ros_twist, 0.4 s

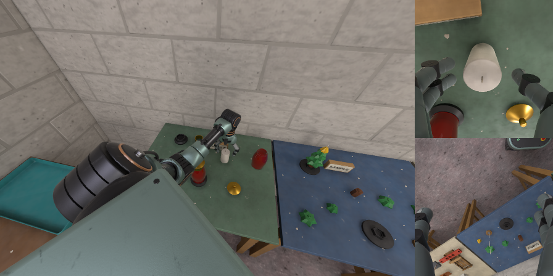R 342 -463 498, 0 0 -100, 0 100 0, 126, tips 0 -75 146, 12 74 147, -12 74 147. L 534 372 81, 0 0 -100, 41 -91 0, 70, tips 0 44 146, 12 -43 146, -12 -43 146. Base. Head 47 47. Camera 108 58 740, 46 51 -73, 74 -68 0

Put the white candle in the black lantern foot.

right_twist: {linear: {x: 0.000, y: 0.000, z: 0.000}, angular: {x: 0.00, y: 0.00, z: 0.00}}
right_gripper: {position: 0.126}
right_thumb: {thumb_x: 0.000, thumb_y: 0.000, thumb_z: 0.000}
right_index: {index_x: 0.000, index_y: 0.000, index_z: 0.000}
right_middle: {middle_x: 0.000, middle_y: 0.000, middle_z: 0.000}
left_twist: {linear: {x: -0.003, y: -0.001, z: -0.048}, angular: {x: 0.00, y: 0.00, z: 0.00}}
left_gripper: {position: 0.059}
left_thumb: {thumb_x: 0.000, thumb_y: -0.017, thumb_z: -0.002}
left_index: {index_x: 0.000, index_y: 0.017, index_z: 0.001}
left_middle: {middle_x: 0.000, middle_y: 0.017, middle_z: 0.001}
cmd_vel: {linear: {x: 0.000, y: 0.000}, angular: {z: 0.000}}
head: {pan: 0.00, tilt: 0.00}
